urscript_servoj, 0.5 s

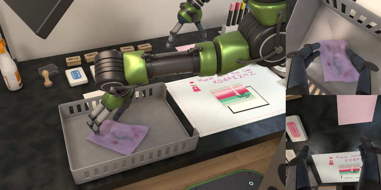R joints -30 12 80 36 -71 115, 482 87 99, 2 1 -100, -2 -100 -1, 126, tips 0 -75 146, 12 74 147, -12 74 147. L joints 74 -20 103 31 -94 36, 222 470 45, 18 32 -93, 48 -85 -21, 66, tips 0 42 146, 12 -41 147, -12 -41 146. Torso joints 706. Camera -361 566 623, 73 -26 -63, -34 -94 0
servoj([-0.5312, 0.2136, 1.3883, 0.6241, -1.2356, 2.0150]) # right
rq_move(0) # right
set_thumb([0.000, -0.075, 0.146]) # right
set_index([0.012, 0.074, 0.147]) # right
set_middle([-0.012, 0.074, 0.147]) # right
servoj([1.2908, -0.3413, 1.8049, 0.5339, -1.6460, 0.6343]) # left
rq_move(121) # left
set_thumb([0.000, 0.042, 0.146]) # left
set_index([0.012, -0.041, 0.147]) # left
set_middle([-0.012, -0.041, 0.146]) # left
set_torso([0.706])

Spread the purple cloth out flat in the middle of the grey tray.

servoj([1.2978, -0.3318, 1.7524, 0.5317, -1.6131, 0.6068]) # left
set_index([0.012, -0.041, 0.146]) # left
set_middle([-0.012, -0.042, 0.146]) # left
